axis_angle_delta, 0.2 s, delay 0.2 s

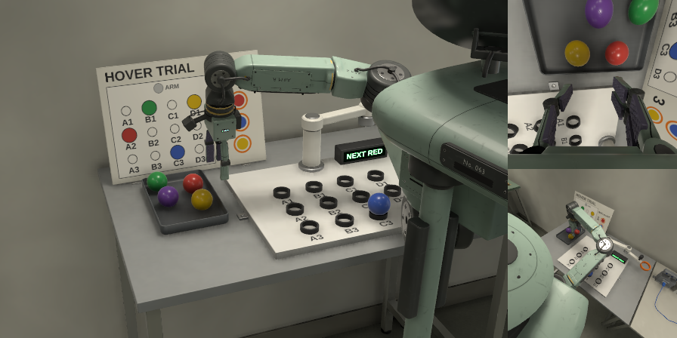R 747 188 107, 17 -4 -98, 97 -16 18, 67. Base. Camera -524 773 789, 79 -42 -45, -48 -88 -2

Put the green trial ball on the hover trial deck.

position: 7.1 7.0 -0.6; rotation: -0.09 -1.00 -0.02 3.6
base: 0.0 0.0 0.0
